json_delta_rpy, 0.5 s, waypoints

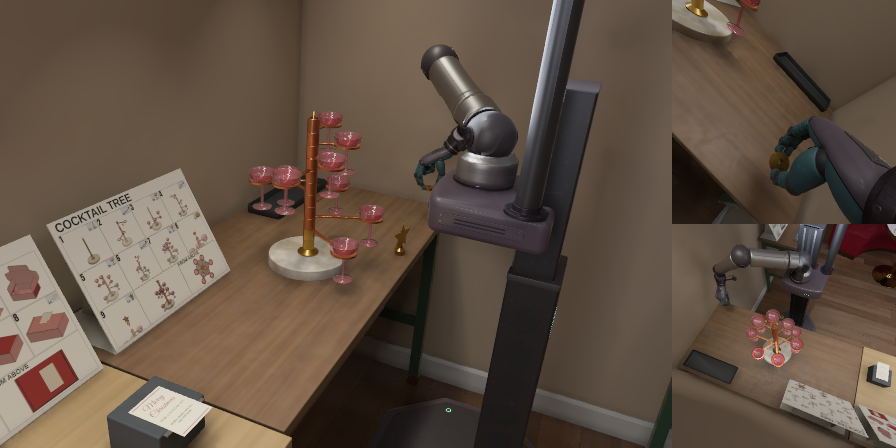R 312 -483 118, 0 0 -100, 97 26 0, 24, tips 15 25 125, 24 62 126, 7 64 125, -10 42 56, -22 41 51. Base. Camera -151 1326 775, 37 -84 -41, -90 -42 6

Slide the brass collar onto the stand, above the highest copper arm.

{"arm": {"position": {"x": 47.2, "y": 87.5, "z": 168.3}, "rotation": {"roll": 0.0, "pitch": 0.1, "yaw": 4.6}, "grip": 0.09, "thumb": {"thumb_x": 1.0, "thumb_y": 16.2, "thumb_z": -3.9}, "index": {"index_x": -0.9, "index_y": -7.8, "index_z": -2.8}, "middle": {"middle_x": -0.4, "middle_y": -7.2, "middle_z": -2.8}, "ring": {"ring_x": -0.1, "ring_y": 0.2, "ring_z": -0.1}, "little": {"little_x": 0.5, "little_y": 0.1, "little_z": 0.6}}, "base": {"forward": 0.0, "left": 0.1, "turn_left": 0.0}}
